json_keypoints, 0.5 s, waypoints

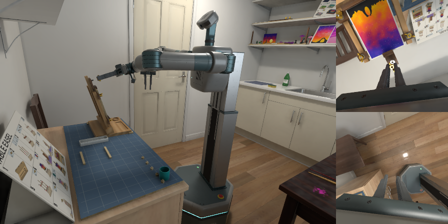R 394 -379 1016, 0 0 -100, -97 26 0, 30. L 773 -31 1148, 93 23 -28, -16 96 25, 14. Base. Camera 721 1193 1324, -30 -90 -31, -95 30 5
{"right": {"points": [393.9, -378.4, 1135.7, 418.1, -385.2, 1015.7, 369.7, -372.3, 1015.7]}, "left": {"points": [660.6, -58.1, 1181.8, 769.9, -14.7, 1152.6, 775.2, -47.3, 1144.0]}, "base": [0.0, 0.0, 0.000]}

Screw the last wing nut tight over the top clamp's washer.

{"right": {"points": [394.1, -378.8, 1135.5, 418.1, -385.7, 1015.5, 369.7, -372.7, 1015.5]}, "left": {"points": [676.0, -49.5, 1179.4, 786.8, -14.0, 1148.1, 789.7, -33.2, 1143.2]}, "base": [-0.2, 0.0, 0.000]}
